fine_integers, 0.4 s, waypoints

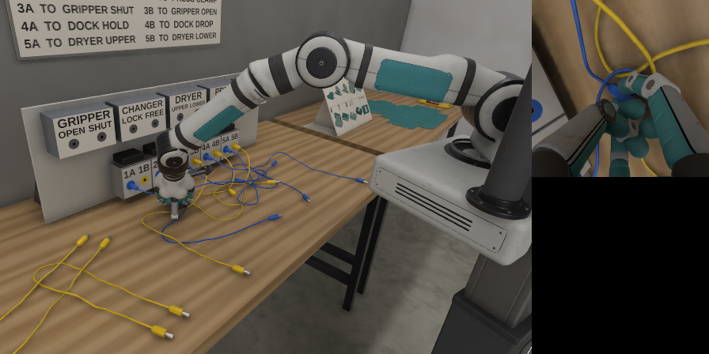R 653 428 15, 45 -21 -87, -39 83 -40, 29, tips 0 29 98, 11 -6 146, 16 22 108, -9 9 146, 14 5 119. Base. Camera -252 791 593, 71 -54 -45, -57 -82 9
65262,42771,1498,-6846,26145,-4590,2925,0,2860,9838,1113,-606,14589,1571,2207,10807,-870,853,14583,1422,469,11875,0,0,0

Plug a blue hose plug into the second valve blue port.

64446,43049,1895,-6847,26147,-4594,1424,0,2787,10040,46,160,13851,1562,2221,10823,205,13,13813,1563,537,11635,-2,-1,0
